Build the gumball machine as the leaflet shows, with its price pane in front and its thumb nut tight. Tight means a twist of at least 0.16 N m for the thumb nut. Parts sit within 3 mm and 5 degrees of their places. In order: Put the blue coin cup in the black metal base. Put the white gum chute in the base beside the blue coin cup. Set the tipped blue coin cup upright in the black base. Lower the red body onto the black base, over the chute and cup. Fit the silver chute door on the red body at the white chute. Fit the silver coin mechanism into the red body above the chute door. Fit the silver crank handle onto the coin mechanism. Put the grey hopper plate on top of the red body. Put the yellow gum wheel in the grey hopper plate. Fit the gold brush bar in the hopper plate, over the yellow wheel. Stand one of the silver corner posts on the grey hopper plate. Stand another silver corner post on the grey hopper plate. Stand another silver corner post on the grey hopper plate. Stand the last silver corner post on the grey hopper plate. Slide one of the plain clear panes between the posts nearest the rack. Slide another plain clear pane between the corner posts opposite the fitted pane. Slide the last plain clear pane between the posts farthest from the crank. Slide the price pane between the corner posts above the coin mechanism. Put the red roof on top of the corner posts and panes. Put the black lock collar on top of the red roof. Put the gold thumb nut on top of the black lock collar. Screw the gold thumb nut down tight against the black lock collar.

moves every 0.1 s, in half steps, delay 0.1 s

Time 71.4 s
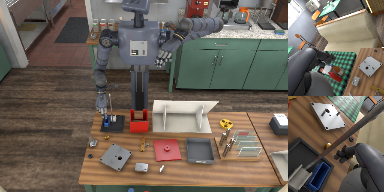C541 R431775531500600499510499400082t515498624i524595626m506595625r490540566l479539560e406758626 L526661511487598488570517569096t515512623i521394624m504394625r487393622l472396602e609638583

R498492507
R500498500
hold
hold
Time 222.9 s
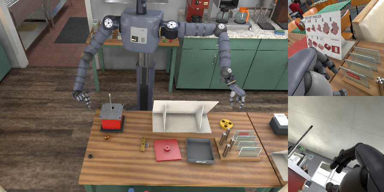C541 R403767538555524420514403480027t515526624i524568625m507567625r490540566l479540559e386728635 L650744515498594467422519559021t515478624i515428625m507457575r490460567l479461560e629660614

hold
hold
hold
hold
L499500498
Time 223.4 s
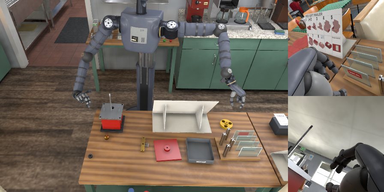C541 R402767538555524420514403480027t515526624i524568625m507567625r490540566l479540559e386728635 L650744516498594467422520559021t515478624i515428625m507457575r490460567l479461560e629660614

L497498497
hold
hold
hold
L506514513501496504500
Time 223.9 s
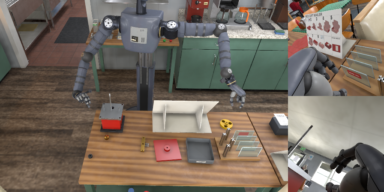C541 R402767538555524420514403480027t515526624i524568625m507567625r490540566l479540559e386728635 L650744515498594467422520559021t515478624i515428625m507457575r490460567l479461560e629661614

L514530527502492506500
L521544539502490509500
L523558545502488512500
L522570547503484513500
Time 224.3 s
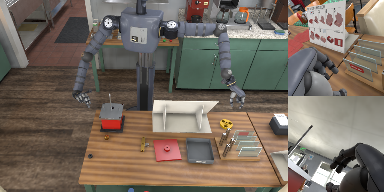C541 R402767538555524420514403480027t515526624i524568625m507567625r490540566l479540559e386728635 L653752522495594468417514554021t515478624i515428625m507457575r490460567l479461560e629661614

L514576543503484513500
L503580533502488512500
L497580525502490509500
L497580518501490507500
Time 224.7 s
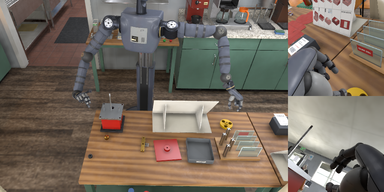C541 R402767538555524420514403480027t515526624i524568625m507567625r490540566l479540559e386728635 L655769530489594468411505546021t515478624i515428625m507457575r490460567l479461560e628666607

L498574514501492507500
L499554508502494506500
L498534504e492520481
Re500500500 L497524503
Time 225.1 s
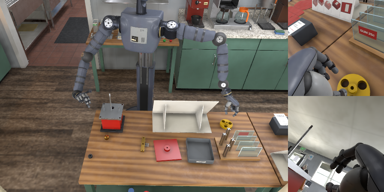C541 R403767538555524420514403480027t515526624i524568625m507567625r490540566l479540559e386728635 L655783533487594469409501541021t515478624i515428625m507457575r490460567l479461560e625672598

L495520504501498502500
L501520507501496502500e498520501
Re502500499 L500512503
L500500500
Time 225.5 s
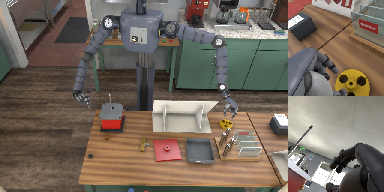C541 R402768538554524420514403480027t515526624i524568625m507567625r490540566l479540559e386728635 L654787533486594469408500540021t515478624i515428625m507457575r490460567l479461560e625674597

hold
hold
hold
hold
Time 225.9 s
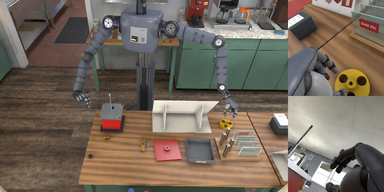C541 R402767538555524420514403480027t515526624i524568625m507567625r490540566l479540559e387728635 L654787533486594469408500540021t515478624i515428625m507457575r490460567l479461560e625674597

hold
L501498502
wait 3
L497510497t500497500i500502500m500500499r500500499l500500499
L496522495t500493499i500506499m500500498r500500498l500500498
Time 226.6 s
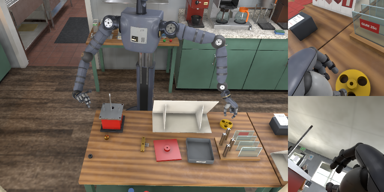C541 R402767538555524420514403480027t515526624i524568625m507567625r490540566l479540559e387728635 L654786533486594469408500540021t515478624i515428625m507457575r490460567l479461560e625675597

L495534494t500497500i500502500m500500499r500500499l500500499
L495542491t500501500i500499500m500500501
L495544494r500500501l500500501
L495542497
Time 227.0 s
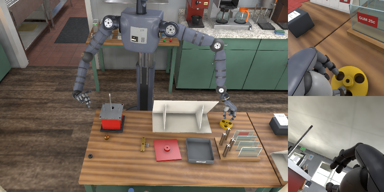C541 R402767538555524420514403480027t515526624i524568625m507567625r490540566l479540559e387728635 L653794532486594469408500540017t515475624i515430625m507457574r490460565l479461559e623684596

L497534500
L498524501
L500512500
hold
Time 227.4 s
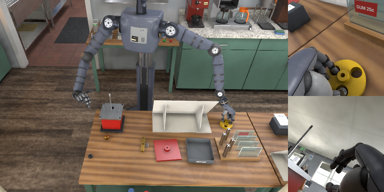C541 R402767538555524420514403480027t515526624i524568625m507567625r490540566l479540559e387728635 L653801532486594469408500540019t515477624i515429625m507457575r490460566l478461560e621690596

hold
L500500500
Lt500496500i500503500
Lt500495500i500504500
hold
Lt500496500i500504500
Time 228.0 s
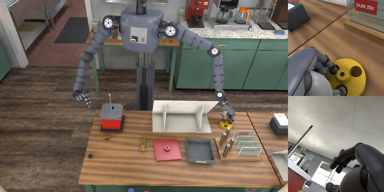C541 R402767538555524420514403480027t515526624i524568625m507567625r490540566l479540559e387728635 L653802531486594469408500540014t515473624i515432625m507457575r490460566l478461560e621690596

Lt500497500i500504500
Lt500497500i500504500
Lt500497500i500504500
Lt500497500i500504500
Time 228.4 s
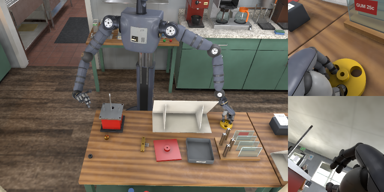C541 R402767538555524420514403480027t515526624i524568625m507567625r490540566l479540559e387728635 L653802531486594469408500540009t515470624i515436625m507457575r490460566l478461560e621690596

Lt500496500i499500500
Lt500495499i501505499m500500499
Lt501483494i503518494m500500497r500500498l501500498
Lt503473488i506529487r500500497
Lt504470486i506531485m500500497l501500497
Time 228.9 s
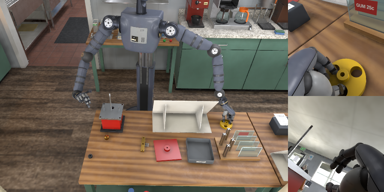C541 R402767538555524420514403480027t515526624i524568625m507567625r490540566l479540559e387728635 L653802531486594469408500540004t515466624i516438625m507457573r490460565l479461559e621690596

Lt504469486i506531485m500500497r500500497l501500497
Lm500500497r500500497
Lm500500497r500500497l500500498
Lm500500497r500500497l500500498
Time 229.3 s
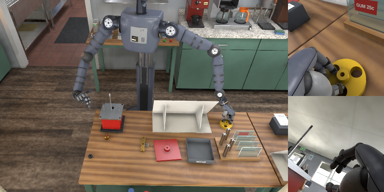C541 R402767538555524420514403480027t515526624i524568625m507567625r490540566l479540559e387728635 L653802531486594469408500540003t515466624i516439625m507457569r490460561l480461555e621690596

L500496500
L500488500m500500497r500499497l500499498
L501476502
L498462501500502500500m500500497l500499498e514468514
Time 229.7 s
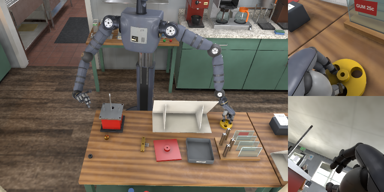C541 R402767538555524420514403480027t515526624i524568625m507567625r490540566l479540559e387728635 L653800531487594469408500540003t515466624i516439625m507456566r491460558l479460553e622687596

L499452498500504500500
L500448497500504500500m500499498r499499499l500499499
L503448495500504500500
L508450494500504500500
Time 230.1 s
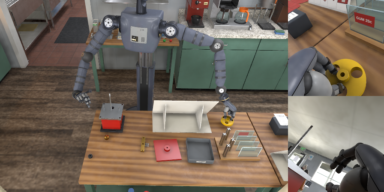C541 R402767538555524420514403480027t515526624i524568625m507567625r490540566l479540559e387728635 L653789531486594469409500542003t515466624i516439625m507456563r490459557l479459552e625678599

L509454495501504502500r500499499l500499499
L510460497500504503500
L509470498
L504484499500502500500
